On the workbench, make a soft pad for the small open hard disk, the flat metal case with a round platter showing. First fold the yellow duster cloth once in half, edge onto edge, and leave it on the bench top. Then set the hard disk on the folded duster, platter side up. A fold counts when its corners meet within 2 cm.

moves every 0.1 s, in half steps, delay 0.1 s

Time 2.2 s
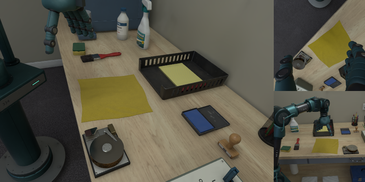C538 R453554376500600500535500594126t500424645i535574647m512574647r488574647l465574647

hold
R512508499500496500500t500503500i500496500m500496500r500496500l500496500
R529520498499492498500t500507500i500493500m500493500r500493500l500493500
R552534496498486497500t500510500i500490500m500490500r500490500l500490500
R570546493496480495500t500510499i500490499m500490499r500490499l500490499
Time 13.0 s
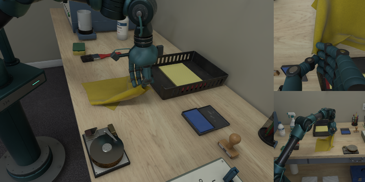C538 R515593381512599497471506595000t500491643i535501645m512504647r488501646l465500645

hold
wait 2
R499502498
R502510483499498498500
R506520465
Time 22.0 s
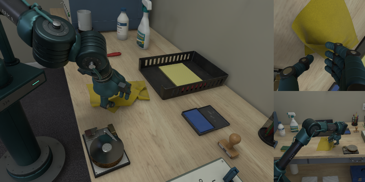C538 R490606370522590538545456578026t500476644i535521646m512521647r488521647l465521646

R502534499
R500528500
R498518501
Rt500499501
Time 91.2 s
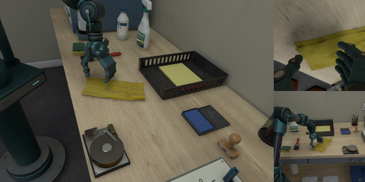C538 R469606406507598481597489478087t500447645i535552647m512552647r488552647l465552647

R527468452516470508500t500488500i500511500m500511500r500511500l500511500
R527466450516468508500t500487499i500511499m500509500r500509500l500512500
R528466451516470508500t500490500i500509499m500507500r500507500l500510500
R525470454514472509500i500507500m500507500r500507500
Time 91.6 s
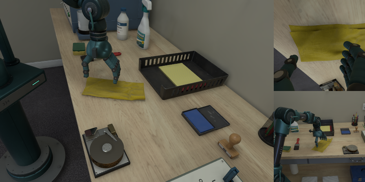C538 R474599397504600492600496498112t500434645i535566647m512565647r488565647l465567647

R520478463512478506500t500495500i500504500m500505500r500505500l500503500
R515484474508484504500t500496499r500503500
R508492487504490502500
hold
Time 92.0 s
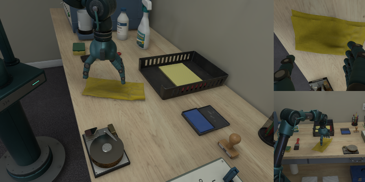C538 R478595390500600500599500512124t500429645i535571647m512571647r488571647l465571647

R500498500500500500500t500498500
hold
hold
R510504513497504500500
R519506528494508499500
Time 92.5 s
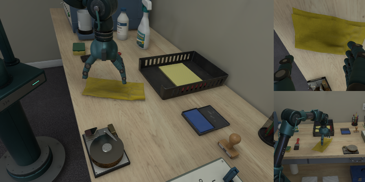C538 R478595390500600500599500512126t500426644i535571647m512571647r488571647l465571647

R530510543490512500500
R535512549487516500500
R537514555486516498500
R535510554488514497500
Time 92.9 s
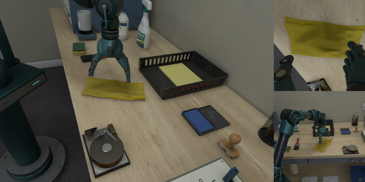C538 R484597399500600493600500503126t500426644i535571647m512571647r488571647l465571647

R529510546489512498500
R524508535493510500500
R514504519496506501500
hold
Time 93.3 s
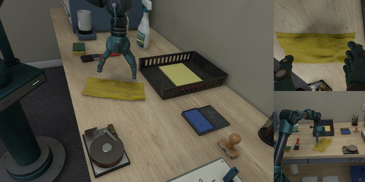C538 R489598407500599487600499495126t500426644i535571647m512571647r488571647l465571647

R500500500
hold
hold
R486504501499504498500t500504500i500497500m500497500r500496500l500497500
R471510502495510496500t500507500i500493500m500493500r500493500l500493500
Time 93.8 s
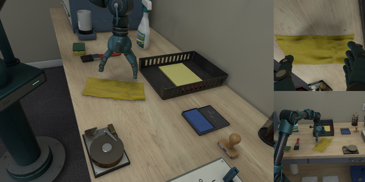C538 R490599407500599486600499495126t500427644i535571647m512571647r488571647l465571647

R462512503495512496500t500510500i500491500m500490500r500490500l500490500
R462514503495512496500t500510500i500490500m500490500r500490500l500490500
R462512503495512496500t500509500i500490500m500490500r500490500l500490500
R462512503495512496500t500507500i500489500m500489500r500489500l500489500
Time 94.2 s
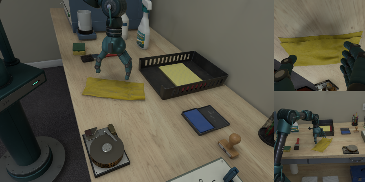C538 R482601408501598483599496487105t500437645i535560647m512559647r488559647l465560647

R462512503495512496500t500506500i500489500m500489500r500489500l500489500
R462514503495512496500t500506499i500489500m500489500r500489500l500489500
R467514502495512496500t500508499i500489500m500489500r500489500l500489500
R472514503496508498500t500509499i500496500m500495500r500495500l500495500
